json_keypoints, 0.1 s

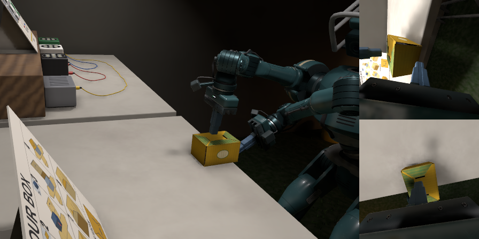R 573 -26 99, 7 -5 -100, 2 -100 5, 0. L 465 -33 17, 85 0 -53, -53 -1 -85, 0. Base. Camera 1059 760 474, -40 -85 -36, -92 39 9
{"right": {"points": [565.2, -19.8, 218.6, 573.2, -16.1, 98.5, 573.6, -36.1, 99.5]}, "left": {"points": [363.1, -33.8, 80.9, 459.7, -33.5, 8.9, 470.3, -33.3, 25.9]}, "base": [0.0, 0.0, 0.000]}

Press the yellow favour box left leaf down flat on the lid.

{"right": {"points": [571.3, -29.9, 214.7, 588.2, -19.9, 95.9, 588.5, -39.9, 95.9]}, "left": {"points": [363.2, -34.2, 80.7, 459.7, -33.8, 8.7, 470.3, -33.7, 25.8]}, "base": [0.1, 0.0, 0.000]}
